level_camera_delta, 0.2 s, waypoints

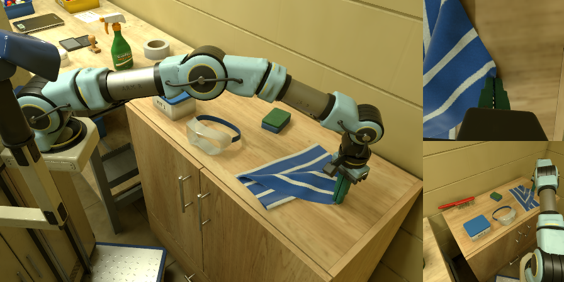R 329 695 580, 0 100 0, 49 0 -87, 1. Camera 688, 0 65 76, 100 1 0

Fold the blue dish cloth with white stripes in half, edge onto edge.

R499504502500500501499
